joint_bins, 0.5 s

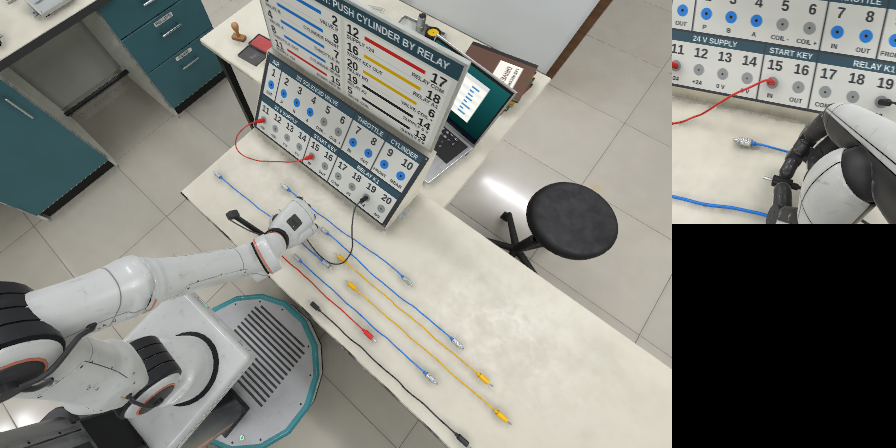R joints 4 7 142 109 26 -103, 529 103 32, 4 47 -88, 99 -12 -2, 0, tips 25 51 154, 26 79 156, 9 64 89, -14 61 79, -32 60 72. Torso joints 474. Base. Camera 382 -278 892, 24 26 -93, 64 -76 -5

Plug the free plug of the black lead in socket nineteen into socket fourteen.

119 109 121 54 103 227 1 129 133 126 129 124 125 128 128 128 128 128 128 128 128 128 128 128 128 128
